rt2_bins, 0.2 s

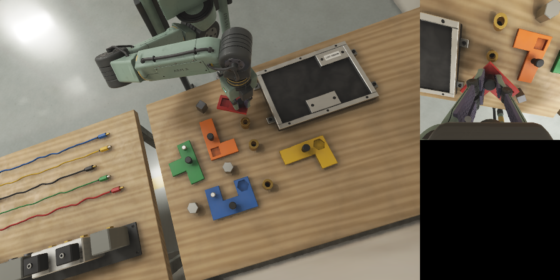R 573 3 109, 1 0 -100, 11 -99 0, 20. Base. Camera 875 -111 769, -33 -3 -94, 38 91 -16

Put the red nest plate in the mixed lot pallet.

0 138 151 129 128 129 152 255 128 128 128
